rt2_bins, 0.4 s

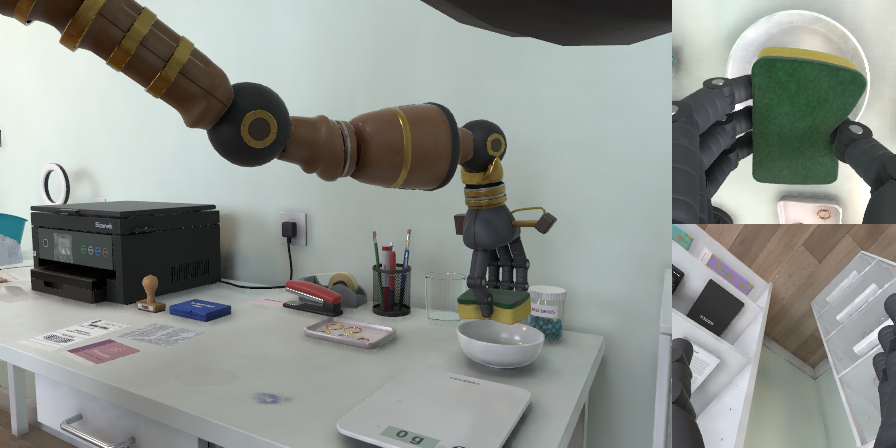R 700 -236 244, 0 0 -100, 0 100 0, 126, tips 0 -75 145, 23 74 147, 0 74 147, -23 74 147. L 726 414 105, 18 4 -98, -80 -57 -17, 42, tips 0 36 145, 23 -23 148, 0 -23 147, -23 -23 147. Camera 320 -303 298, 21 97 -10, 98 -21 0

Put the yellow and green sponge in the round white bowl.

0 128 128 128 128 128 128 0 128 128 128 128 128 128 128 128 128 128 128 128 134 127 122 129 127 128 201 128 128 128 128 128 128 128 128 128 128 128 128
